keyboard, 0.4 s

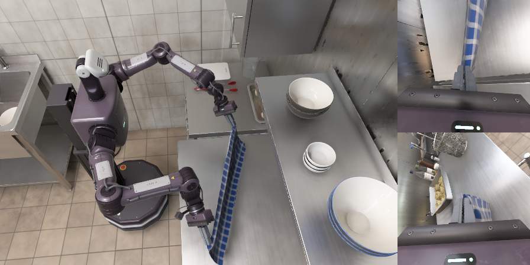R 19 1135 293, 33 51 -79, -68 71 17, 2. L 158 1134 877, 44 81 -39, -81 55 20, 2. Camera 2172, -1 81 59, 100 2 0

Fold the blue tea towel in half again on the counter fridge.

R> d20 r56 s5 k1 l5 x2 L> d20 r57 s4 k1 l2 z3
